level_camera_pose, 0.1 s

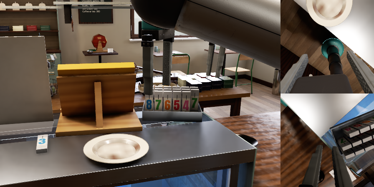R 235 194 927, -9 100 0, -85 -8 52, 19. L 39 155 622, 0 100 0, 49 0 87, 80. Camera 360, 0 27 96, 100 0 0
R559549482491600500415492552019 L510539405500600500549500587080

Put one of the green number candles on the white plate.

R555550485489599500437493577019
